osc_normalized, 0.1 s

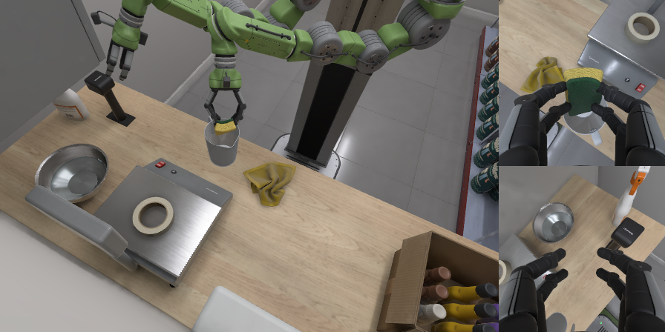R 623 -567 314, 45 -30 -84, -72 -68 -15, 46, tips 18 -31 146, 18 31 147, -18 31 147, -18 -31 146. L 576 -218 241, 46 26 -85, 52 -85 2, 42, tips 19 29 147, 18 -29 147, -18 -24 147, -18 23 146. Camera 1083 86 909, -49 -21 -84, -46 89 5

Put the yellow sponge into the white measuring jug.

[0.000, 0.000, 0.000, 0.000, 0.000, 0.000, 0.26, 0.000, 0.000, 0.000, 0.000, 0.000, 0.000, 0.000, 0.000, 0.000, 0.000, 0.000, 0.000, -0.003, -0.026, -0.033, 0.012, 0.000, -0.018, 0.57, 0.000, 0.000, 0.000, 0.000, 0.000, 0.000, 0.000, 0.000, 0.000, 0.000, 0.000, 0.000]
